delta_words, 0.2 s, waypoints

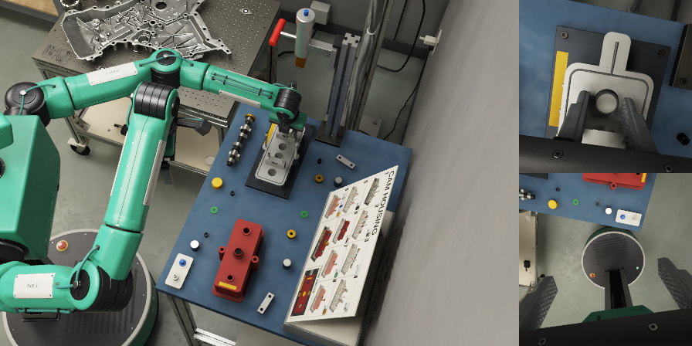R -194 1148 667, 0 100 0, 2 0 -100, 110. L 106 1612 1039, 7 98 20, 94 0 -35, 34. Base. Camera 1672, 1 88 48, 100 -1 0

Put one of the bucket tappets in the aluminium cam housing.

R away 1 tipaway 0 L left 2 up 36 near 3 tipaway 0 B500500500
